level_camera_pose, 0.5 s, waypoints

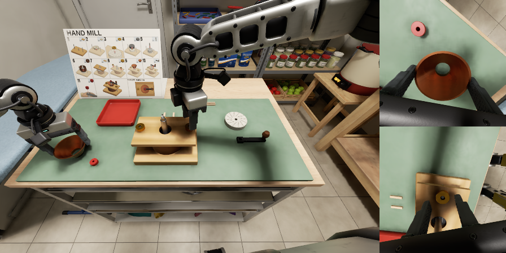R -1 323 306, 0 100 0, 36 0 -93, 44. L -399 415 274, 0 100 0, -92 0 -38, 94. Base. Head -8 49. Camera 474, 0 76 65, 100 0 0
R500581327500600500536500407044 L400604318500600500408500462094 B500500500 E500500

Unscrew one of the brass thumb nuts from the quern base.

R500588326 L400604318500600500408500462110
